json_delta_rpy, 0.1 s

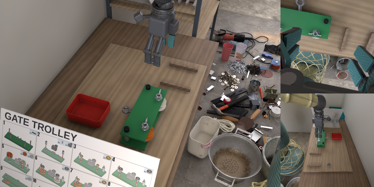R 636 -35 234, 0 0 -100, 5 -100 0, 99. Camera 287 699 875, 35 -61 -72, -86 -50 1

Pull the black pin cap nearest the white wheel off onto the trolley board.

{"arm": {"position": {"x": 2.6, "y": 0.8, "z": -6.4}, "rotation": {"roll": 0.0, "pitch": 0.0, "yaw": 6.9}, "grip": 0.77}}
